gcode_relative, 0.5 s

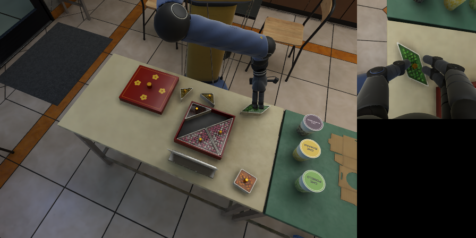R 610 219 881, 36 25 -90, 87 -43 23, 28, tips 0 -26 176, 15 24 178, -15 25 178. Base. Camera 1228 -214 1817, -48 -1 -88, -1 100 0

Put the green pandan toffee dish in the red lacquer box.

G91 G1 X-0.2 Y0.6 Z-26.9 A0.5 B0.0 C0.5 S16.2
M100 (thumb) 0.0 6.8 0.0
M100 (index) 0.0 -6.6 0.1
M100 (middle) 0.0 -7.4 0.0
